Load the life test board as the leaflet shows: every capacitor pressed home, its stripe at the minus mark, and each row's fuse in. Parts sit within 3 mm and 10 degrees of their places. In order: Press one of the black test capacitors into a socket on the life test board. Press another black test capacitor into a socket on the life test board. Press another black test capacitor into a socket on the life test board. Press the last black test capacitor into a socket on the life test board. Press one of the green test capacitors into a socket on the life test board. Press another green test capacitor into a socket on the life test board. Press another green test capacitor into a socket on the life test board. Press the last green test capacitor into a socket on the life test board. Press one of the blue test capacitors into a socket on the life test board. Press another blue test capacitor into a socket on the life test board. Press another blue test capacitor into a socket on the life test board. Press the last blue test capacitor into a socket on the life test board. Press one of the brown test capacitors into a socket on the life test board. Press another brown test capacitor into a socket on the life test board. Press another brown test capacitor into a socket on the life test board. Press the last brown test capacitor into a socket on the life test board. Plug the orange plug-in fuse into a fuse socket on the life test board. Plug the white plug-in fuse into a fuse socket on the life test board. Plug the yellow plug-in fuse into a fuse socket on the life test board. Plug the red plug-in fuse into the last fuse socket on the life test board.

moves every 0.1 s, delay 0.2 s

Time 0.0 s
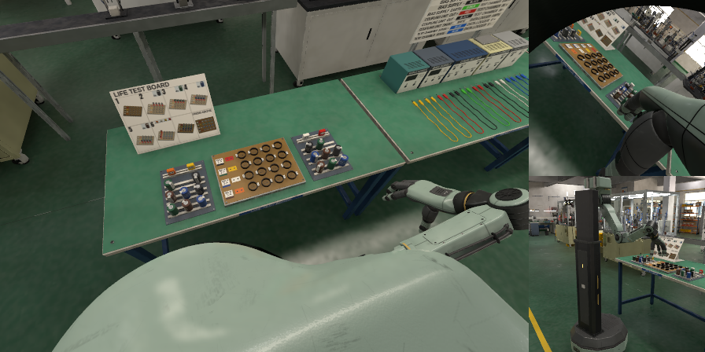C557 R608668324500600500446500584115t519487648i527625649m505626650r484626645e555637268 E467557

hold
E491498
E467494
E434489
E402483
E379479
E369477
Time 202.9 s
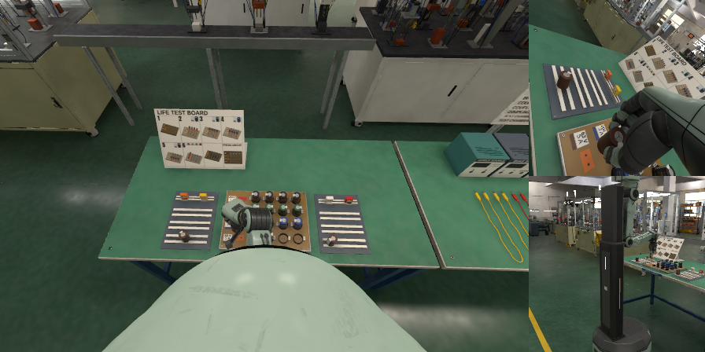C555 R475709338500600500431500572025t520535648i531579650m508579649r486551567e499663234 E500555

R524510496499486499500
R517517497499489499500
R511521498499493499500
R505521499
R502518500500499500500
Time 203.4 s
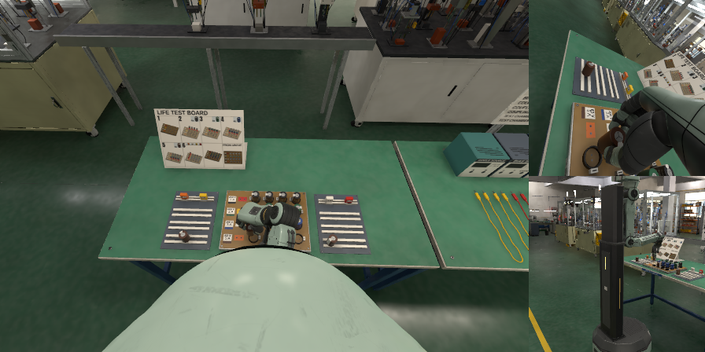C555 R486716335501600500416501554025t520535648i531579650m508579649r486551567e498664239 E500555

R500513499
R500508499
hold
hold
hold
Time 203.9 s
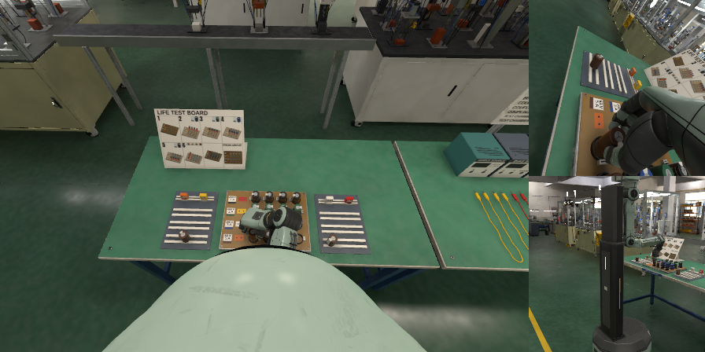C555 R487722335500600500415500553025t520535648i531579650m508579649r486551567e498664239 E500555

hold
R500501501500502500500
R501502501500503500500
R501503500500503500500
R500504500
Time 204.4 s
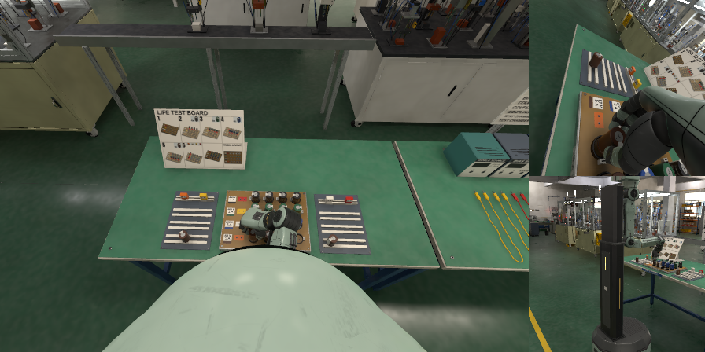C555 R487722336501600500417501555025t520535648i531579650m508579649r486551567e498664239 E500555

R500505500
R500505500
R500505499
R500507500
R500506500
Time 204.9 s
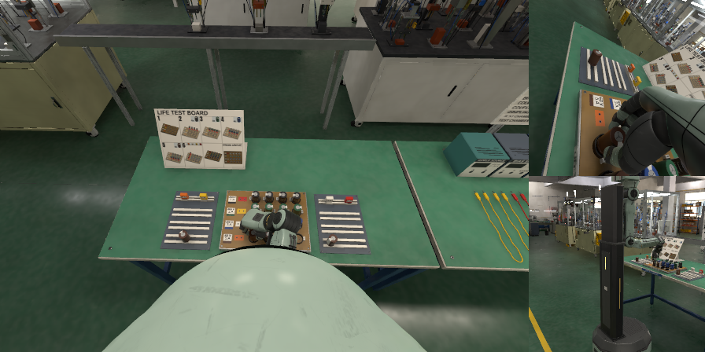C555 R487725335500600500417500556025t520534648i531579650m508578649r486551567e498664239 E500555

R500507499
R500508499
R500510500
R500510500
R500500500
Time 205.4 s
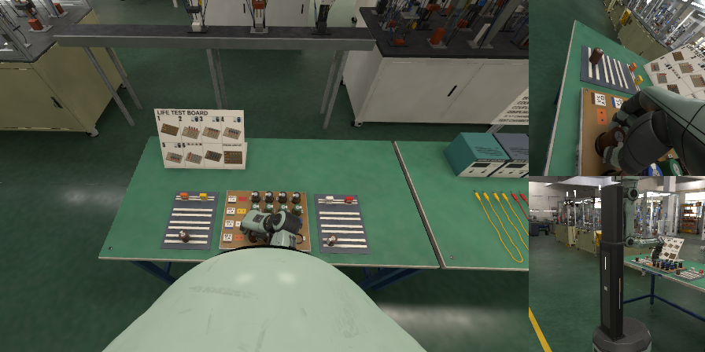C555 R487727336500600500417500556025t520534648i531579649m508578649r486551567e498664239 E500555

hold
R500501501
hold
hold
hold
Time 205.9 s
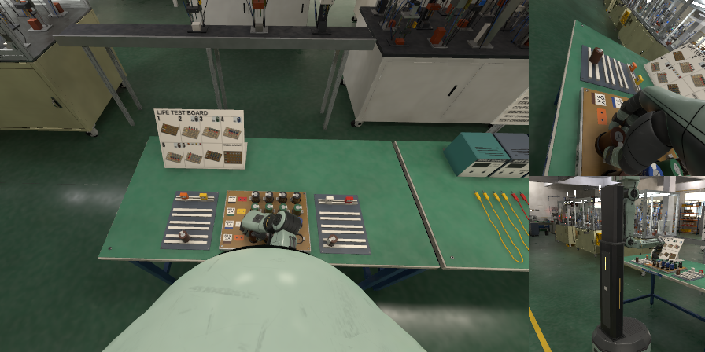C555 R487727335500600500417500556025t520534648i531579649m508578649r486551567e498664239 E500555

Rt502521494i498490498m500491497
Rt500506498i500497499m500497499
Rt500499500i500501500m500501500
hold
Ri500501500m500501500
Rt500499500i500501500m500501500
Rt500497500i500503500m500503500
Rt500493500i500507500m500508500r500498504
